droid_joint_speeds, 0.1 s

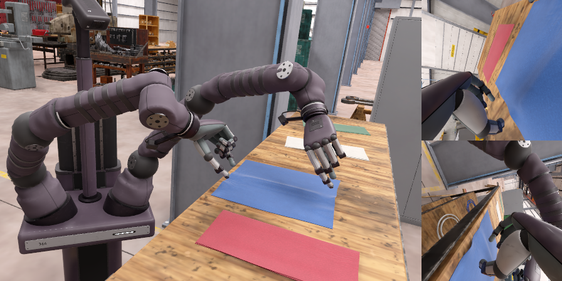R joints -22 56 62 52 -18 64 -91, 524 339 1250, 32 58 -74, -78 61 14, 25, tips 15 13 140, 15 70 140, 7 35 80, -9 32 70, -22 32 63. L joints 24 20 11 48 1 64 -81, 652 551 1262, 39 38 -84, -70 71 -1, 24, tips 15 -14 140, 15 -71 141, 6 -35 80, -9 -32 70, -22 -32 63. Torso joints 505. Camera 1225 18 1575, -89 34 -32, 33 94 7

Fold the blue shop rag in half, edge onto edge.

[-0.41, -0.13, -0.35, 0.14, -0.29, -0.23, 0.48, 0.79, 0.000, 0.000, 0.000, 0.000, 0.000, 0.000, 0.000, 0.000, 0.000, 0.000, 0.000, 0.000, 0.000, 0.000, 0.000, -0.01, 0.00, 0.00, 0.00, -0.01, 0.00, 0.00, 0.79, 0.000, 0.000, 0.000, 0.000, 0.000, 0.000, 0.000, 0.000, 0.000, 0.000, 0.000, 0.000, 0.000, 0.000, 0.000, 0.000]
